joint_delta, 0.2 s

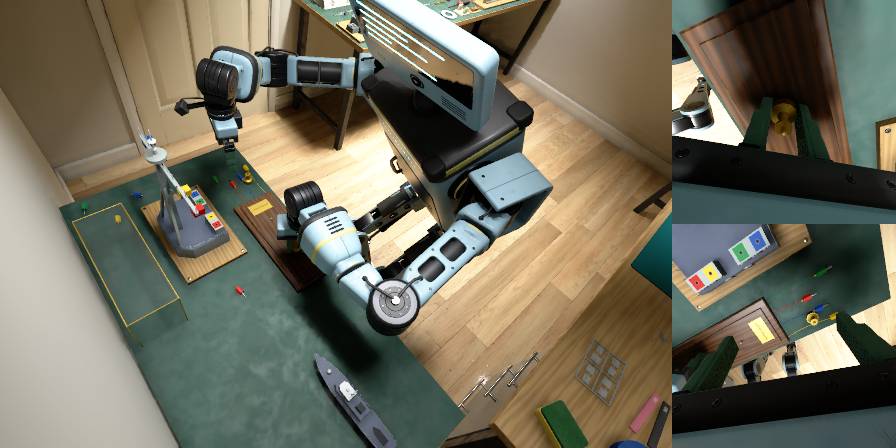R joints 115 29 -60 86 79 -115 53, 576 -183 195, 0 0 -100, 0 -100 0, 110. L joints 109 24 -85 107 -103 93 -26, 458 62 37, 0 0 -100, 95 -31 0, 26. Torso joints 298. Base. Camera 710 538 889, -36 -48 -80, -90 40 17

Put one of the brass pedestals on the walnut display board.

R500500500500500500500500 L504501495503502496428494 B500500500
